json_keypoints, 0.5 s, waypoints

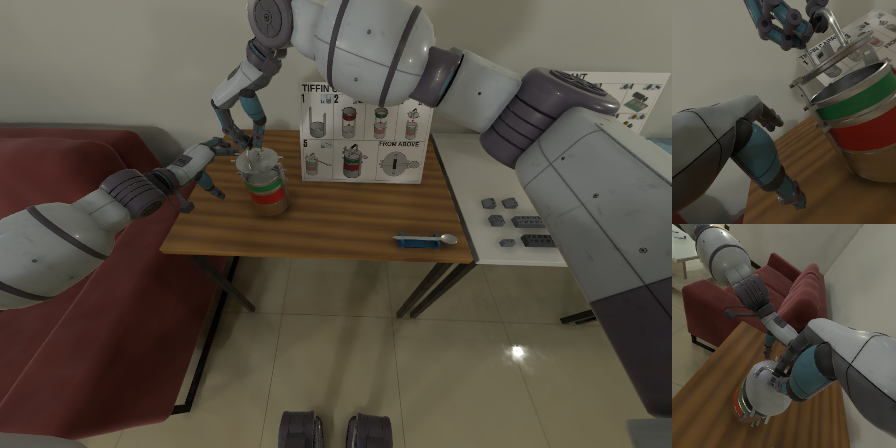R 703 239 238, -2 0 -100, 2 100 0, 8, tips 22 42 153, 31 71 154, 6 71 154. L 745 370 94, 55 -16 -82, -79 22 -57, 119, tips 22 14 151, 29 -128 154, 5 -130 155. Base. Head 3 54. Camera 226 4 561, 59 3 -81, 5 -100 0
{"right": {"points": [704.8, 239.2, 357.8, 702.5, 225.0, 237.8, 703.1, 253.5, 237.8], "thumb": [21.8, 41.9, 153.0], "index": [31.0, 70.9, 154.2], "middle": [6.0, 70.5, 154.1]}, "left": {"points": [678.5, 389.2, 191.9, 690.0, 385.2, 53.7, 799.5, 354.7, 133.6], "thumb": [21.6, 14.2, 151.3], "index": [29.5, -128.3, 154.0], "middle": [5.3, -130.4, 154.6]}, "base": [0.0, 0.0, 0.000], "head": [0.051, 0.942]}

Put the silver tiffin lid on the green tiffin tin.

{"right": {"points": [704.8, 238.2, 339.3, 702.6, 228.3, 219.3, 703.1, 248.3, 219.3], "thumb": [22.9, 59.7, 146.9], "index": [30.2, 60.3, 150.2], "middle": [6.6, 63.5, 151.1]}, "left": {"thumb": [21.6, 13.9, 151.4], "index": [29.5, -130.2, 154.0], "middle": [5.4, -130.6, 154.6]}, "base": [0.1, 0.0, 0.000]}
